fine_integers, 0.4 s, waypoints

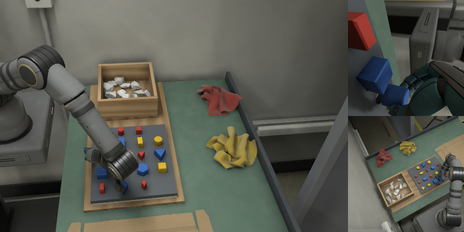R 347 -116 70, 19 71 -68, -95 31 5, 29, tips 13 17 104, 18 59 105, 3 59 105. Base. Camera 421 -851 897, 15 72 -67, 99 -16 5
34716,-11584,7024,-14038,19719,6747,2949,1322,1707,10433,1765,5885,10534,340,5945,10456,0,0,0

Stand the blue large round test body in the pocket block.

34641,-11478,6386,-14120,19826,6645,1508,1357,2843,10222,1784,5114,10359,351,5594,10336,2,1,1
